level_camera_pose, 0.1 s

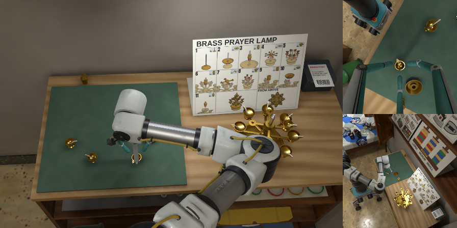R -90 1122 579, 0 100 0, -12 0 99, 49, tips 0 -31 200, 27 15 199, -26 15 200. Base. Camera 1183, 2 83 55, 100 -3 0
R477781395500600500488500599049t500500500i500500500m500500500 B500500500

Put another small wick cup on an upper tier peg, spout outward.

R477786395500600500488499599042t500505499i495497500m504497499
